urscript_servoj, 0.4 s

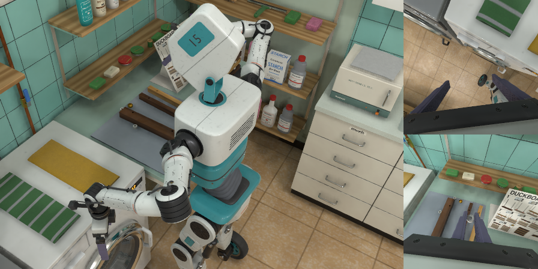R joints 134 68 -119 120 -94 65 42, 513 -286 1106, 57 11 -81, 18 -98 0, 21. L joints 55 136 -78 130 100 -64 35, 150 517 947, 0 0 -100, 64 -76 0, 128. Torso joints 388. Base. Camera -519 990 2254, 38 -60 -71, -82 -57 5
servoj([2.3301, 1.1918, -2.0809, 2.0910, -1.6413, 1.1384, 0.7403]) # right
rq_move(214) # right
servoj([0.9568, 2.3652, -1.3682, 2.2722, 1.7518, -1.1171, 0.6103]) # left
rq_move(0) # left
set_torso([0.388])
set_base([0.000, 0.000, 0.0000])

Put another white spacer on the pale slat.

servoj([2.4797, 1.3224, -1.9985, 2.1086, -1.5728, 1.4082, 0.7585]) # right
rq_move(255) # right
servoj([0.9563, 2.3652, -1.3678, 2.2731, 1.7511, -1.1172, 0.6114]) # left
set_base([0.000, 0.000, 0.0002])
